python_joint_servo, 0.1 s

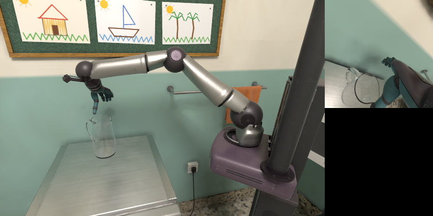R joints -13 56 30 46 -66 88 98, 705 163 270, 3 -6 -100, 50 -86 7, 96, tips 15 -30 113, 21 122 113, 4 124 114, -13 124 110, -29 120 89. Torso joints 752. Camera 35 695 576, 47 -81 -36, -86 -51 1
arm.servo_j([-0.233, 0.975, 0.528, 0.801, -1.144, 1.536, 1.709])
arm.gripper.move(0.096)
arm.move_thumb(0.015, -0.030, 0.113)
arm.move_index(0.021, 0.122, 0.113)
arm.move_middle(0.004, 0.124, 0.114)
arm.move_ring(-0.013, 0.124, 0.110)
arm.move_little(-0.029, 0.120, 0.089)
torso.move(0.752)

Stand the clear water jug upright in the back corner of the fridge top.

arm.servo_j([-0.255, 1.012, 0.520, 0.752, -1.151, 1.536, 1.704])
arm.move_index(0.021, 0.123, 0.114)
